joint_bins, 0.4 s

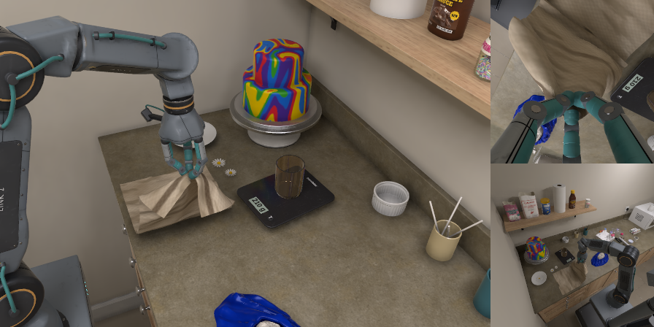R joints -23 12 102 -28 80 -4, 448 140 215, 1 -10 -100, 99 12 0, 0, tips 0 -4 148, 4 5 149, -11 5 147. Torso joints 530. Camera 253 -604 844, 32 71 -62, 92 -40 1

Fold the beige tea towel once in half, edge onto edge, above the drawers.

133 128 133 135 121 95 72 128 128 128 128 128 128 128 128 128 128
